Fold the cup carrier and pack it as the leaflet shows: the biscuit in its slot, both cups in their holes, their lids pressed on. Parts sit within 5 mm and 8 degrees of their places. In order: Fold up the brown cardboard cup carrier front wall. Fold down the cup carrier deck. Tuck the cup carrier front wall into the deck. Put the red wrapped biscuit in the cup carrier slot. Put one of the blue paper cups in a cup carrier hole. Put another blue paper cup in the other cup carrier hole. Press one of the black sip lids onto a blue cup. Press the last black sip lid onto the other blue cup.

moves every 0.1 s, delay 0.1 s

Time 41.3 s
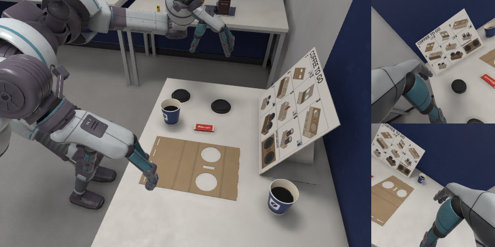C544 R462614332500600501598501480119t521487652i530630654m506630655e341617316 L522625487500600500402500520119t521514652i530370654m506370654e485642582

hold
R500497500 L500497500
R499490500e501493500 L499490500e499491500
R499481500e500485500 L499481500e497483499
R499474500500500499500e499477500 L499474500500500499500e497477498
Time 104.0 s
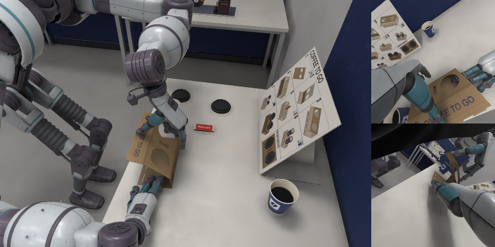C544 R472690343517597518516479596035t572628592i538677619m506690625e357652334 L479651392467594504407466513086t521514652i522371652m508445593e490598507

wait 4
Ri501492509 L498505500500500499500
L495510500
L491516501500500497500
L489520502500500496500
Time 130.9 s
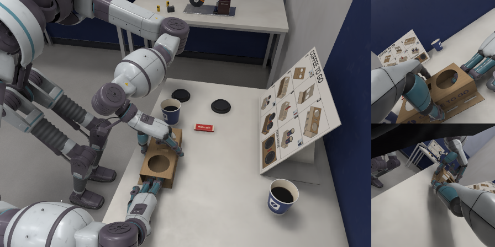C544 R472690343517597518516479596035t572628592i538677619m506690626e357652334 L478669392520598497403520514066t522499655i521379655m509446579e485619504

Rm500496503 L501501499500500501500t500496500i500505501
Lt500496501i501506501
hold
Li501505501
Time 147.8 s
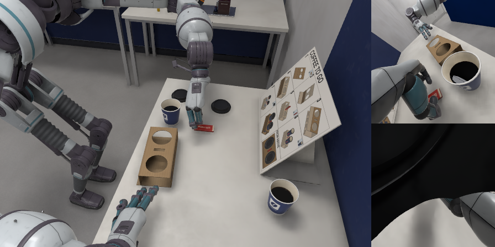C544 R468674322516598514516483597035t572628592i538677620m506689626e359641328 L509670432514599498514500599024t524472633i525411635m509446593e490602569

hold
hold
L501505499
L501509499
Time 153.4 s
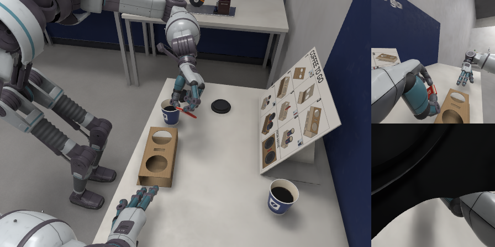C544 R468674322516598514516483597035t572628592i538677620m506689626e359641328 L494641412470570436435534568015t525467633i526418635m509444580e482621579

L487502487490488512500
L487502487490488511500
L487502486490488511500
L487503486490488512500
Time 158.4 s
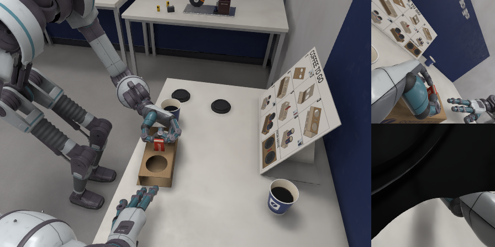C544 R468674322516598514516483597035t572628592i538677620m506689626e359641328 L476658392495515401400500506015t525467633i526419635m509444580e415700543

L499504500e498501501
Le499501500
hold
hold
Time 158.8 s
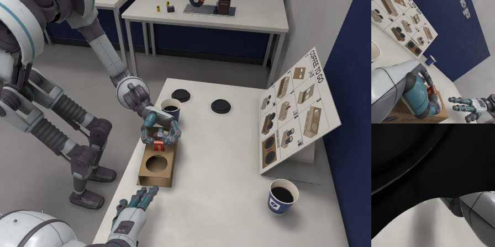C544 R468674322516598514516483597035t572628592i538677620m506689626e359641328 L476659392495515401400500506015t525467633i526419635m509444580e414700544

hold
Rt507496503i499497504m500499501
Rt525471518i497487514m500489510
Rt523436541i494468527m500474520
Rt492404555i494459528m499460522
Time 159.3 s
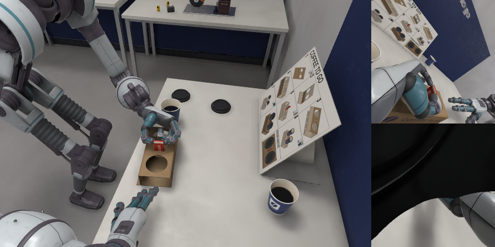C544 R468674322516598514516483597043t589613602i536669629m506683633e359641328 L476659392495515401400500506015t525467633i526419635m509444580e414700543

Rt437391544m500455517
Rt432420523i498482509m500468509
Rt447455505m500483503
Rt472473494 L501502499
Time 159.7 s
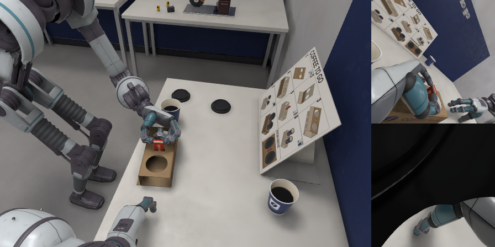C544 R468672322515598513517484597112t540500656i530632653m506633654e359640327 L475659392495515401400500506015t525467633i526419635m509444580e414700543

Rt484480493
Rt482485493 Lt500499500i500502500
Rt486492495 Lt500501500i500499500
hold
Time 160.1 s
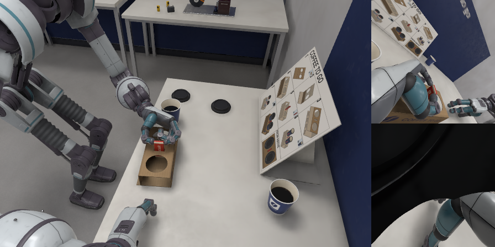C544 R468674321516598513517484597119t515478648i530628654m506630654e359641328 L476659392495515401400500506015t525467634i526418635m509444580e414700544

Rt503504502 Lt500501500
Rt510508505 Lt500501500i500499500
Rt511509505 Lt500503500i500498500
Rt509508504 Lt500506500i499494500m500501503
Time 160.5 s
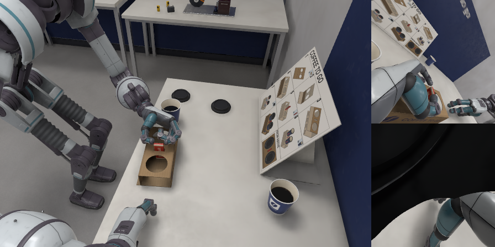C544 R469674322516598514516483597119t515481649i530628654m506630654e359641328 L476659392495515401400500506017t525469634i526417635m509444580e414700543

Rt508507503 Lt500507500i499492500m500501507
Li499493500m500501509
Rt506505502 Li499496500m500500507
Rt505505502 Lm500500505
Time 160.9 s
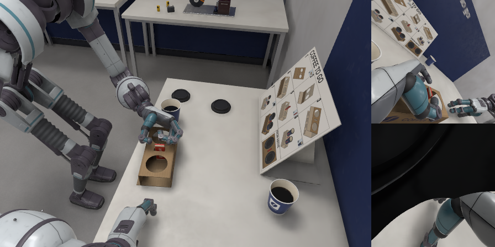C544 R469673321516598513516484597119t521485651i530628654m506630654e359641328 L476659392495515401400500506028t524476634i525409635m509446588e414700544

Lm500500503
Lm500500502
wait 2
Rt503505501i500499500m500498500 L501499500m500500501
R500499502t500506502i500495501m500495501 L501496502
R500493503501501500500t500509501i500493500m500492500 L501491505
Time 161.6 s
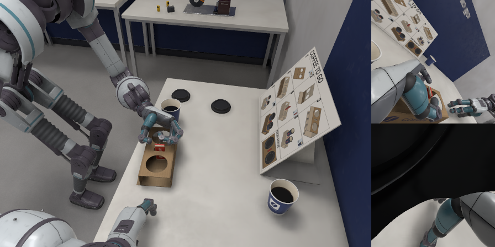C544 R468673321516598513516485597119t522486652i530628654m506630654e359640328 L476659392495515401400500506029t524476634i524408635m509446592e414700544

R501481505501503501500t499508501i500494499m500490500 L501481510
R502467507501504501500m500495500 L501471514
R503455511501505501500t499504500i500500499m500495500e498484493 L503466518501501500500
R503448515500506501500t500501500i500501500m500499500 L505468519503501499500
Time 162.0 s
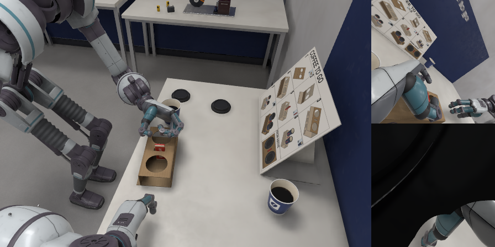C544 R469666323515598513519484597102t522496653i530617655m506620654e358638326 L476652396495515401400500505029t524476634i524408635m509446593e417699545

R504451524500508501500t500505500i500497500m500497500 L509476517505501499500
R504461536500511502500t500501500i500499500m500499500 L511487513506501499500e530485512
R505475546500513503500t500503500i500498500m500498500 L517493513509501499500e535481515
R506485553500513503500t500499500i500501500m500499500 L521494517512501498500e541474518
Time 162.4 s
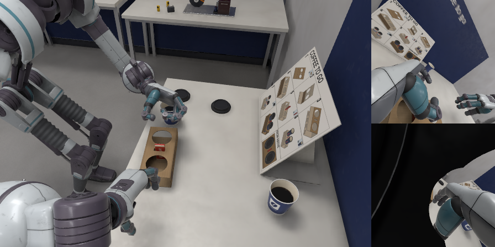C544 R470646333514598510531486594096t522500654i530616655m506617654e356632324 L480642402494521402400501507029t524476634i524408635m509446593e428694550

R507494557501513502500m500500501 L527493521516501498500e548467520
R507498559501514502500m500501500 L532493522518502498500e552460521
R507501559501514502500 L534492523519502498500e551456519
R507501558501514502500 L534492523519502497500e547455517
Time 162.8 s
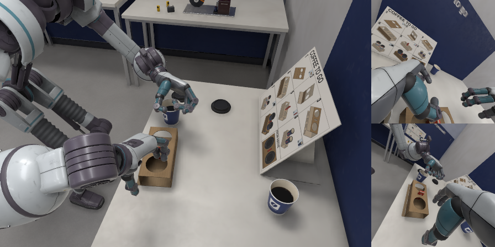C544 R473642356511599507550489586097t522499654i530617655m506617655e354632324 L490641411493540409400502508029t524476634i524408635m509446593e446681558

R507501557501513502500 L534492523520502497500e542456515
R507501557500513502500 L535493523520502498500e538456512
R507500558500514502500 L535493523520501498500e534456510
R507500559500514502500 L534494523519501497500e531458507
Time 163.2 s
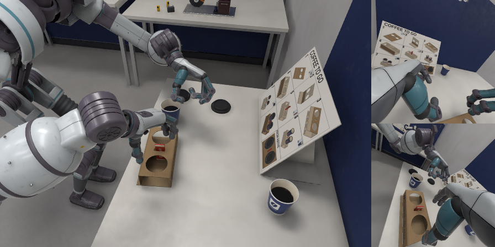C544 R475642376508600505564491576098t522499654i530617655m506618654e358633324 L502639419493561421401503511029t524476634i524408635m509446593e463663564

R508499559500514501500 L534493523519502497500e528459505
R509500558501513501500 L535494522519502498500e525460502
R509500557500513502500 L537493522519501498500
R508501556500513503500e552524526 L537494522520501497500
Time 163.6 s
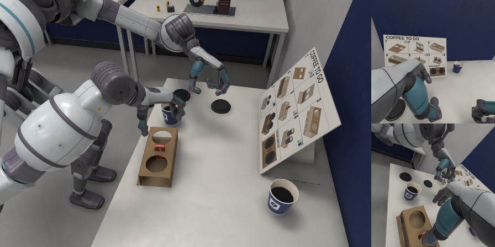C544 R478642403505600502580495560098t522499654i530617655m506618654e372639328 L519637431494582443401503514029t524476634i524408635m509446593e475647567

R508500557500514502500e556525531 L535494522520502497500
R508500558500514502500 L532494522519502497500
R507501554499512502500 L531495521519501497500
R506501547499510502500 L532494521519501497500
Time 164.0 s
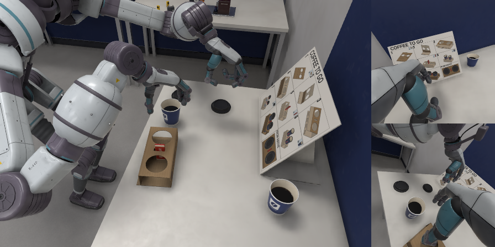C544 R481643426501600501591498542098t522499654i530617655m506618654e395649341 L533635441496595468402502518029t524476634i524408635m509446593e482632566

R504504532500507501500 L531495519518501498500
R502508517500504500500 L528497517516501498500
R501508506 L520498512512501498500e507480496
L513497507508501498500
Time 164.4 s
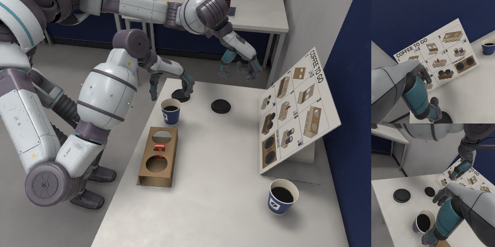C544 R483644441499600500595501532098t522499654i530617655m506618654e409653351 L546634451499600492402500520029t524476634i524408635m509446593e487621562

L507498505
hold
hold
hold
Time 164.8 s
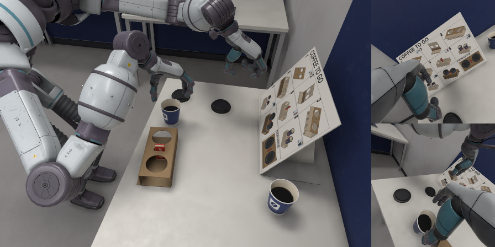C544 R483645441499600500595501532098t522499654i530617655m506618654e409654352 L550633453500600500402500521029t524476634i524408635m509446593e488617562

R500505499
R500511499t500501500i500498500m500498500
R500518500t500504500i500496500m500496500
R500522500i500497500m500498500
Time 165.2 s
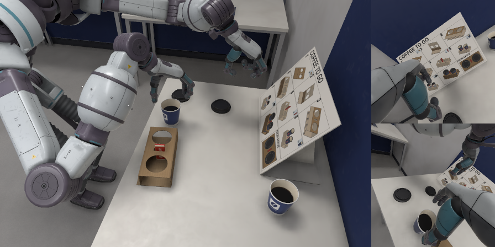C544 R483647441499600500595500532097t522499654i530616655m506617654e407655351 L550633453500600499402500521029t524476634i524408635m509446593e488617562

R500523501t500499500i500499500m500499500
R501520500t500499500
R501516500t500505500i500496500m500497500
R500513500t500500499i500499500m500498500
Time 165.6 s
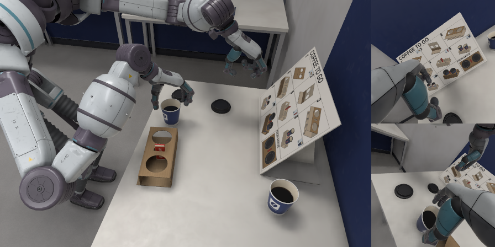C544 R484656441499600500595501532093t522501654i530614655m506615654e402658351 L550633453500600499402500520029t524476634i524408635m509446593e488617562

Rt500501500i500499500
R500502499i500502500
R500500499
Rt500504500i500496500m500496500
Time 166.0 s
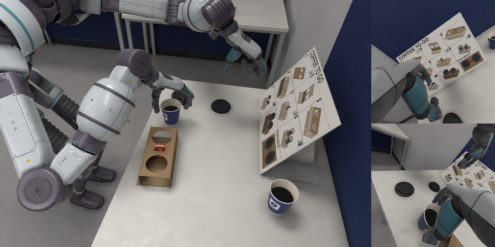C544 R484659441499600500595500532089t522503653i530612655m506613654e400660351 L550633453500600499402500520029t524476634i524408635m509446593e488617562

Rm500495500
Rt500504500i500495500m500495500
Rt500504500i500495500m500495500
Rt500504500i500495500m500495500
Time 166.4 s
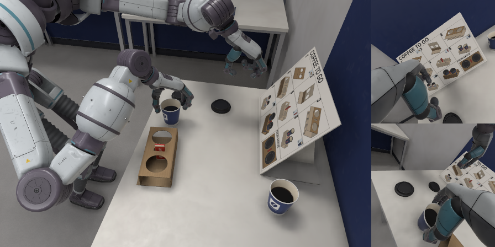C544 R484660441499600500595500532082t522506653i530608655m506609654e400660351 L550633453500600499402500520029t524476634i524408635m509446593e488617562

Rt500504500i500495500m500495500
Rt500504500i500495500m500495500
Rt500504500i500495500m500495500
Rt500504500i500495500m500495500
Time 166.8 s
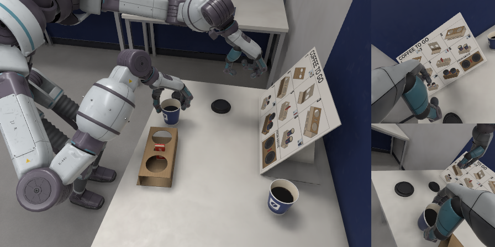C544 R483660441499600500595500532072t522510653i530603655m506603654e400660351 L550633453500600499402500520029t524476634i524408635m509446593e488617562

Rt500498500i500495500m500495500
Ri501500500m500499500
Rt500507500i500497500m500499500
Rt500516499i500494499m500498499
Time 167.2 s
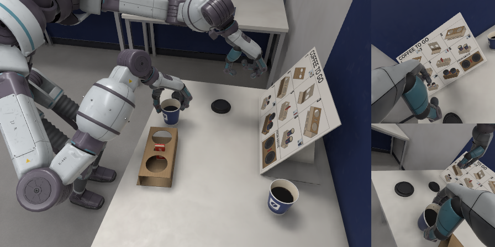C544 R484660441499600500595500532067t522510653i530598655m506598654e400660351 L550633453500600499402500520029t524476634i524408635m509446593e488617562

Rt501520499i499489499m500495499
Rm500494499
Rt501518498i500486498m500491498
R500498500i500486498m500491499
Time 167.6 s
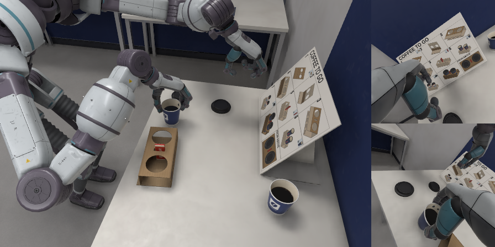C544 R483660441499600500595500532062t522516654i530597655m506598654e400660351 L550633453500600499402500520029t524476634i524408635m509446593e488617562

R500495499
R500488498500501500500m500494499
R500480496500503500500
R499470494500504500500
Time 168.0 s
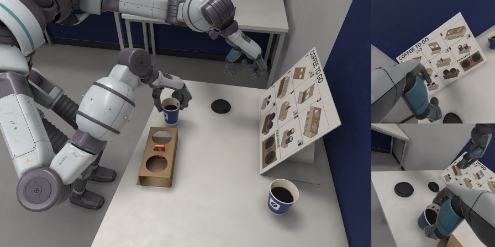C544 R483658441499600500595501531057t522517653i530594654m506595654e401659351 L550633453500600499402500520029t524476634i524408635m509446593e488617562

R499462492500504500500
R499457487500506500500
R498457482500508501500t501518498i500487498m500492499e515468486
R495463475500510501500e504461475
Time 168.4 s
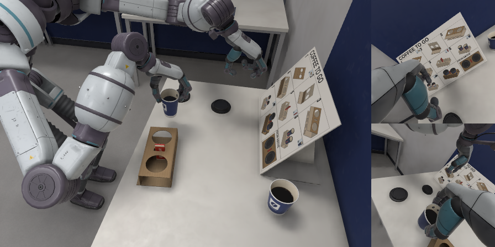C544 R483643437500600501597500525055t521518653i530594654m506594654e407653350 L550633453500600499402500520029t524476634i524408635m509446593e488617562

R493472466499511500500e489457466
R492484459500513500500e474463464
R493492453500514500500e464473468
R493502456500512501500e462486476
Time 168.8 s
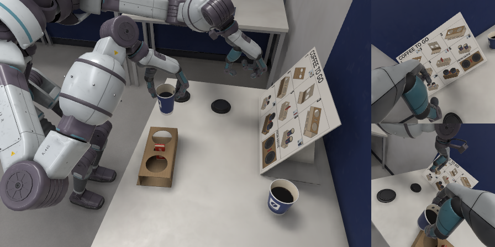C544 R481631424500600501600500509053t521518653i530592654m506592654e404637338 L550633453500600499402500521029t524476634i524408635m509446593e488617562

R493511464500510501500e463494482
R495518476500508500500e469499488
R497522486
R499521494499502500500
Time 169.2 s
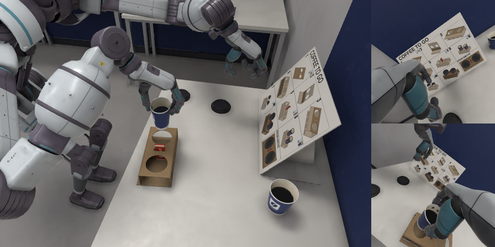C544 R478635409499600501600501494053t521519653i530592654m506592654e388633330 L550633453500600499402500521029t524476634i524408635m509446593e488617562

R499515498
R499508500
R500503500
hold
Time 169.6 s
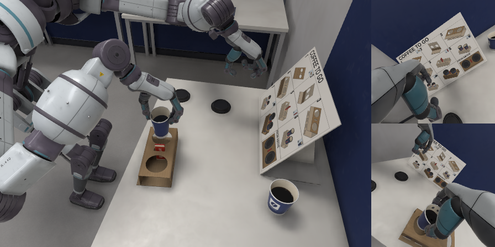C544 R477642407499600501600501492053t521519653i530592654m506592654e384635329 L550633453500600499402500520029t524476634i524408635m509446593e488617562

hold
hold
hold
hold
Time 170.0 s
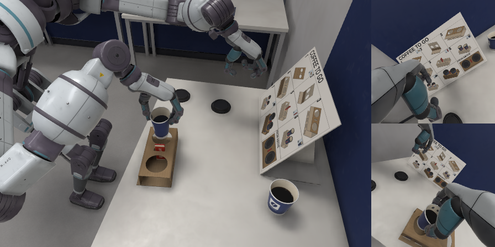C544 R478642407499600501600501492053t521519653i530592654m506592654e384635329 L550633453500600499402500520029t524476634i524408635m509446593e488617562

R499503500499500499500
R498508500497500498500
R497517500497500498500
R497523500498500498500
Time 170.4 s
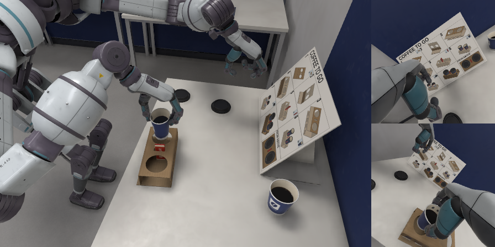C544 R477643407501600499600499492053t521519653i530592654m506592654e383635329 L550633453500600499402500520029t524476634i524408635m509446593e488617562

R499527500
R500528500
R500523501
R500516501
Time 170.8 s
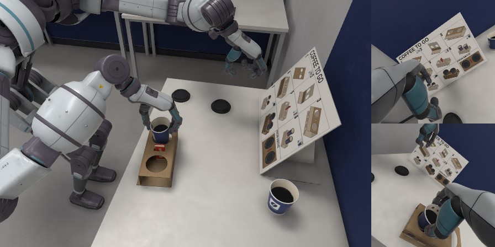C544 R477654407502600497600498492053t521519653i530592654m506592654e377638329 L550633453500600499402500520029t524476634i524408635m509446593e488617562

R500510501 L500500500
R500507500
hold
hold
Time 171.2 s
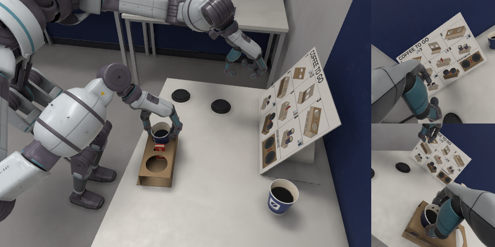C544 R477659407502600497600497492053t521519653i530592654m506592654e375640330 L550633453500600499402500520029t524476634i524408635m509446593e488617562

hold
Rt501513499i499492499m500496499
Rt500505500i500497500m500498500 L500500501
R500500500t500499500i500501500m500501500
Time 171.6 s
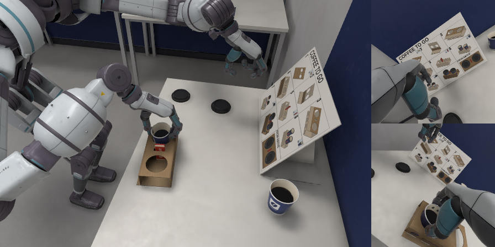C544 R477659407502600497600498492053t521519653i530592654m506592654e375640330 L550633453500600499402500520029t524476634i524408635m509446593e488617562

hold
Rt500499500i500501500m500501500
Rm500501500
R499499499t500497500i500503500m500503500
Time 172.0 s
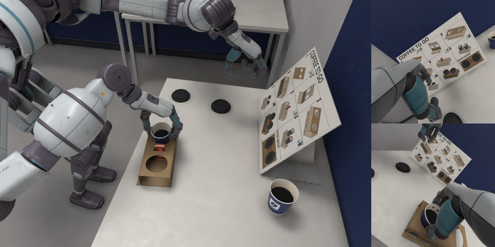C544 R477659407502600497600498492057t521517653i530594654m506594655e375640330 L550633453500600499402500521029t524476634i524408635m509446593e488617562

R499498499t500494500i500508500m500508500
R500493500t500492500i500512500m500511500
R500488500t500491500i500512500m500512500
R501480500t500490500i500511500m500511500 L500500500
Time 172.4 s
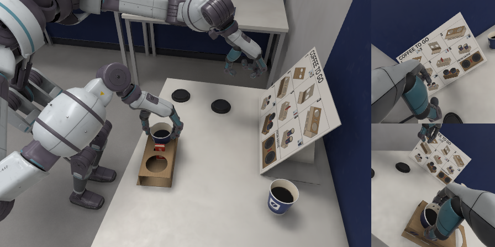C544 R477658407502600497600498492069t521511653i530601655m506601655e375640329 L550633453500600499402500520029t524476634i524408635m509446593e488617562

R501474499t500490500i500510500m500511500e513490498
R503470498t500492500i500508500m500509500e516488498
R506472497500498500500t500496500
R510480494500497500500
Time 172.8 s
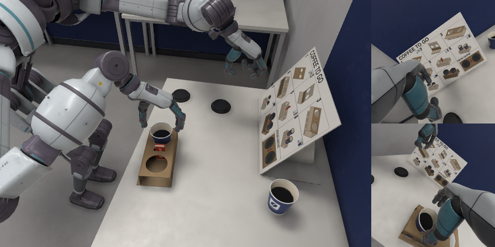C544 R477648407502600497600497492095t521500653i530615655m506615655e380636329 L550633453500600499402500520029t524476634i524408635m509446593e488617562

R515489490500495501500
R524496483500493501500
R532498478500490500500
R539499473501488500500
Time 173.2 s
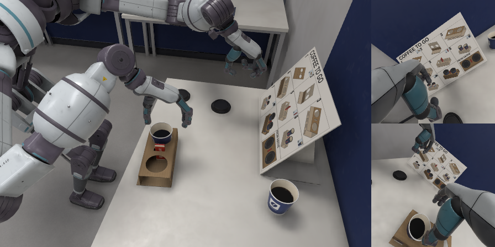C544 R484642403502600497600498499098t521498653i530617655m506617655e383634328 L550633453500600499402500520029t524476634i524408635m509446593e488617562

R544499470501487500500
R547500469501486500500
R548500470500486500500
R549501469500486500500
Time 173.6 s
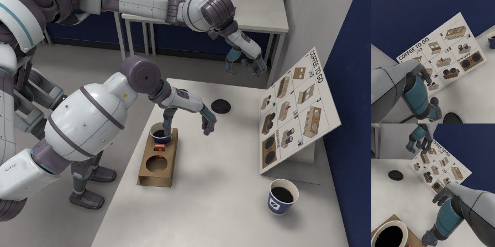C544 R501642391501600498598499518098t521498653i530617655m506617655e387633329 L550633453500600499402500520029t524476634i524408635m509446593e488617562

R549500469501486500500
R548500469501486500500
R547500470500486499500
R547500470500486499500
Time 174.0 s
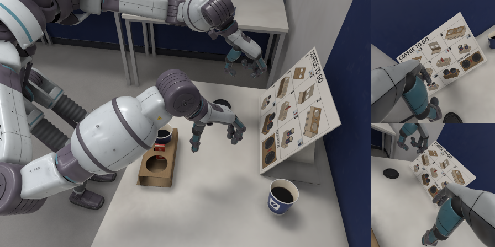C544 R521642378500600499593500538098t521498653i530617655m506617655e400632334 L550633453500600500402500520029t524476634i524408635m509446593e488617562

R547500470500486500500
R546500469500486500500
R546501469500487500500
R544501470499487500500
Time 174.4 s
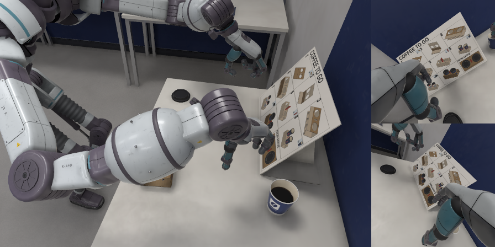C544 R540642365499600500583500556098t521498653i530617655m506617655e417628341 L550633453500600500402500520029t524476634i524408635m509446593e488617562

R543500473499488500500
R538500476499489499500
R532500479499491499500
R524502483498493500500
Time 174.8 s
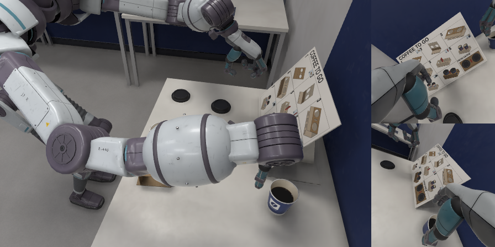C544 R558642354499600502571500570098t521498653i530617655m506617655e437616354 L550633453500600500402500520029t524476634i524408635m509446593e488617562

R515505489498496500500
R507507495
R502505497
R501501499
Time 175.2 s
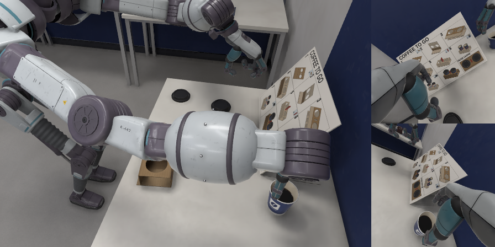C544 R565644349499600501566500575098t521498653i530617655m506617655e448606363 L550633453500600499402500520029t524476634i524408635m509446593e488617562

hold
hold
hold
R500505500
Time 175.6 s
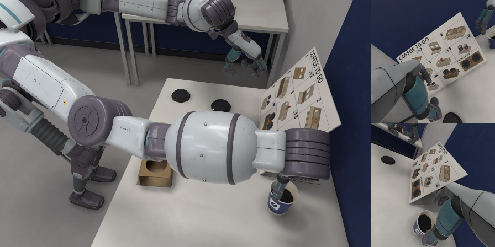C544 R565644349499600500566501575098t521498653i530617655m506617655e448606363 L550633453500600499402500520029t524476634i524408635m509446593e488617562

R500511499i500498500m500499500
R501519499t501504500i500496500m500496500
R502523499
R501524500
